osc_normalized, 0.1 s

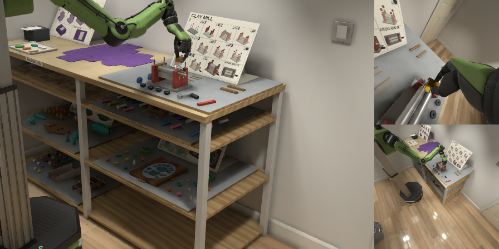R 493 -520 158, -7 9 -99, -8 -99 -9, 5, tips 15 36 125, 16 67 126, 6 45 63, -10 43 56. Base. Camera -1233 -1482 652, 82 43 -38, 48 -88 3

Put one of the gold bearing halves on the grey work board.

[0.004, 0.005, 0.001, 0.000, 0.000, 0.000, 1.00, 0.000, 0.000, 0.000, 0.000, 0.000, 0.000, 0.000, 0.000, 0.000, 0.000, 0.000, 0.000, -0.004, 0.000, 0.065]
